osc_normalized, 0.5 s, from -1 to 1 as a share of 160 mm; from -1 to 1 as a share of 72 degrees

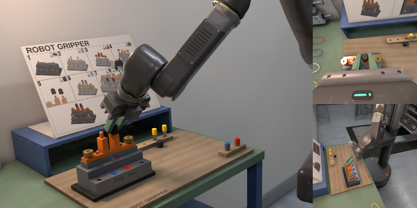R 591 297 1021, 63 -16 -76, -24 -97 0, 20. Base. Camera -28 998 1308, 55 -80 -25, -83 -55 -6

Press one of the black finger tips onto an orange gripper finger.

[0.003, 0.003, 0.012, 0.000, 0.000, 0.000, 0.99, 0.000, 0.000, 0.000]
